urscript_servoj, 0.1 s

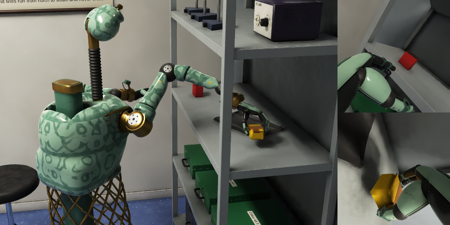R joints 137 -1 -68 94 21 -22 -15, 308 -542 55, -35 -39 -85, 59 -80 13, 45, tips 13 10 105, 17 67 105, 3 68 105. L joints 91 54 81 113 1 23 -6, 499 52 36, 29 -94 -18, -96 -29 0, 69, tips 12 2 105, 17 -80 106, 3 -80 105. Torso joints 566. Camera -1054 -1148 665, 76 55 -34, 59 -81 -1
servoj([2.3882, -0.0144, -1.1885, 1.6335, 0.3740, -0.3765, -0.2626]) # right
rq_move(114) # right
set_thumb([0.013, 0.010, 0.105]) # right
set_index([0.017, 0.067, 0.105]) # right
set_middle([0.003, 0.068, 0.105]) # right
servoj([1.5964, 0.9465, 1.4175, 1.9703, 0.0154, 0.4017, -0.1057]) # left
rq_move(37) # left
set_thumb([0.012, 0.002, 0.105]) # left
set_index([0.017, -0.080, 0.106]) # left
set_middle([0.003, -0.080, 0.105]) # left
set_torso([0.566])

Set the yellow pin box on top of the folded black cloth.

servoj([2.3863, -0.0154, -1.1829, 1.6271, 0.3736, -0.3784, -0.2632]) # right
rq_move(161) # right
set_thumb([0.014, 0.030, 0.102]) # right
set_index([0.018, 0.054, 0.104]) # right
set_middle([0.003, 0.061, 0.104]) # right
rq_move(35) # left
set_index([0.017, -0.081, 0.106]) # left
